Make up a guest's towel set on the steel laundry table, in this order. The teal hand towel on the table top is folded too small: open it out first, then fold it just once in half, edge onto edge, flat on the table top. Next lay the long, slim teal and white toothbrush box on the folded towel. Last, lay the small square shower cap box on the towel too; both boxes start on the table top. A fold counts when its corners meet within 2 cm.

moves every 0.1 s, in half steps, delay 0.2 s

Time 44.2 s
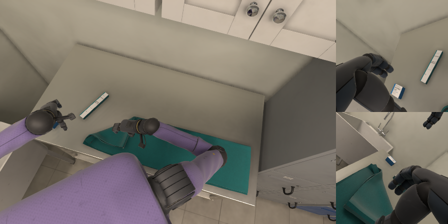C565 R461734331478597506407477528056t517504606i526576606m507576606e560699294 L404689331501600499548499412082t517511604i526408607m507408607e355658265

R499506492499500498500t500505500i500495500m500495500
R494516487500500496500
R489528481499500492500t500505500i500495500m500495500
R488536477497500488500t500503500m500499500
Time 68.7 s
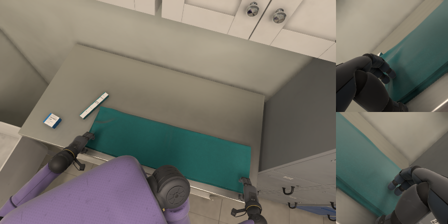C565 R603750267506597522526477594053t517506605i526574607m507574607e530711207 L415751321507597522471523407051t517493606i526426607m507426607e355720234

L502506499
L502506499
L499498498
hold
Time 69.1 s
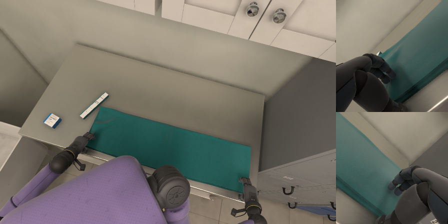C565 R603750267506597523526477594053t517506605i526574607m507574607e530711207 L415752321507597522471523407052t516494606i526426607m507426607e356720233

hold
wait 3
L503498501491500504500
L503498503479500507500
L502496506477500508500
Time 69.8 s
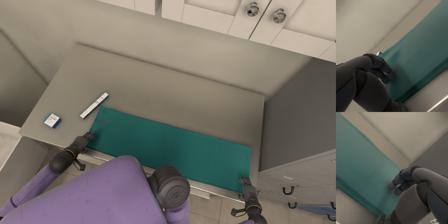C565 R603750267506597522526477594053t517506605i526574607m507574607e530711207 L415752321506597521471522407051t517493606i526426607m507426607e356720235

L501496506479500507500
L501496502486500504500
hold
hold
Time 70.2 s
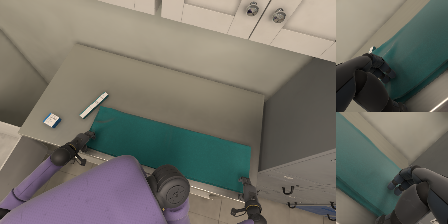C565 R603750267506597522526477594053t517506605i526574607m507574607e530711207 L416752322501600505470506405051t517493606i526426607m507426607e357717242

L499498498
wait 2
L499500498
hold
L499500498
hold
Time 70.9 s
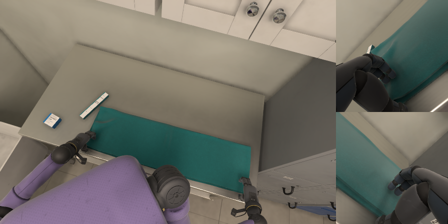C565 R603750267506597522526477594053t517506605i526574607m507574607e530711207 L416752322501600505470505405051t517493606i526426607m507426607e358717242

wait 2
R499500498
R499504498e497510508
R499506498e495516513
R501506497e495516513
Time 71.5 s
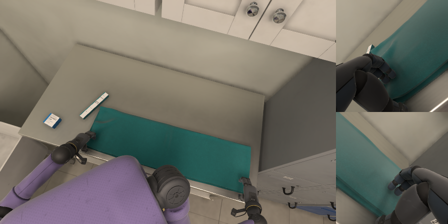C565 R603751267506597522526477594053t517506605i526574607m507574607e530712207 L416752322501600505470505405051t517493606i526426607m507426607e358717242

R501508497e498512510
R501508497
R499498498
hold
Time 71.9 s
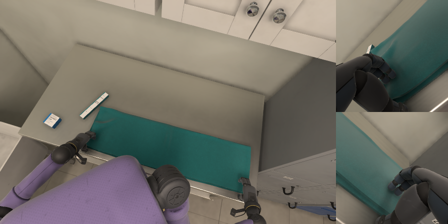C565 R603752267506597522526477594053t517506605i526574607m507574607e529714209 L416752322501600505470505405051t517493606i526426607m507426607e358717242

hold
hold
hold
hold
R501498502490500502500e507502506
